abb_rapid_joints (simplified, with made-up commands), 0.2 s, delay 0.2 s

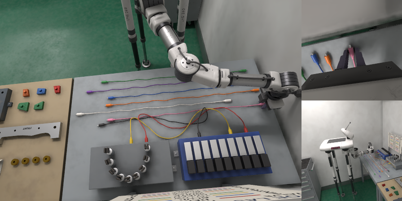R joints -23 84 -87 67 85 -82 -12, 587 561 13, -3 14 -99, 98 20 0, 22. Torso joints 597. Base. Camera 945 106 824, -38 -10 -92, -10 99 -6
MoveAbsJ [-22.7,83.7,-87.5,67.4,84.7,-82.1,-11.5], v10, fine, tool0;
g_MoveTo 21.6;
Set_torso [597.2];
Set_base [0.0,0.0,0.0];

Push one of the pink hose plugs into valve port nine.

MoveAbsJ [-22.7,83.5,-87.5,67.3,84.5,-81.9,-11.6], v10, fine, tool0;
g_MoveTo 0.0;
